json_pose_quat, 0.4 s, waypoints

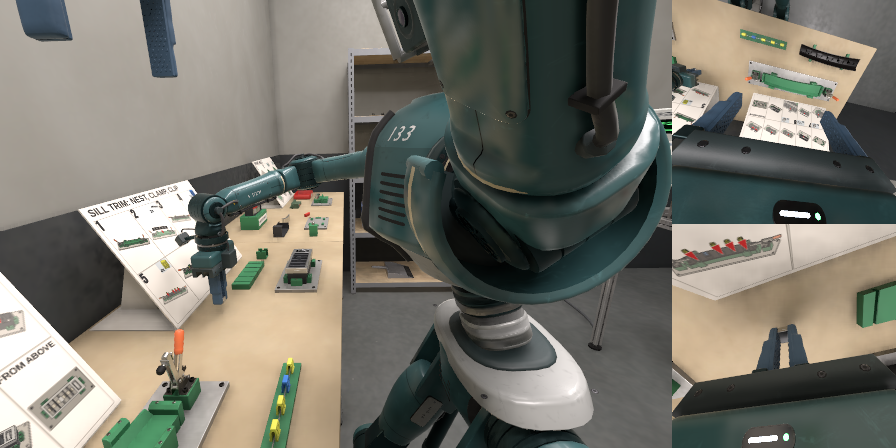R 484 -177 38, 0 0 -100, -9 -100 0, 12. L 360 211 456, 0 0 -100, 0 100 0, 110. Base. Camera 193 468 386, 3 -96 -27, -100 -2 -2
{"right": {"position": [0.484, -0.177, 0.038], "rotation": [0.000, 0.999, -0.044, 0.000], "gripper": 0.012}, "left": {"position": [0.360, 0.211, 0.456], "rotation": [0.000, 0.001, -1.000, 0.001], "gripper": 0.110}, "base": [0.000, 0.000, 0.000]}

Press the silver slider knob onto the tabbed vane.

{"right": {"position": [0.456, -0.207, 0.077], "rotation": [0.000, 0.999, -0.038, 0.001], "gripper": 0.000}, "left": {"position": [0.359, 0.211, 0.456]}}
